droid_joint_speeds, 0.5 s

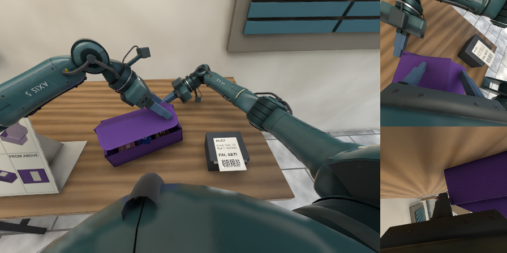R joints 64 16 -56 44 -65 76 -84, 597 -25 843, -8 88 -47, -100 -9 0, 0. L joints 78 30 -70 102 -86 72 -6, 451 -17 940, 2 -59 -81, -97 -22 13, 83. Torso joints 304. Base. Head -14 49. Camera 105 -19 1230, 64 -16 -75, -25 -97 0

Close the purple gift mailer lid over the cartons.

[0.00, 0.00, 0.00, 0.00, 0.00, 0.00, 0.00, 1.00, 0.01, 0.04, -0.06, 0.16, -0.28, -0.08, 0.05, 0.36, 0.000, 0.000, 0.000, 0.000, 0.00, 0.00]
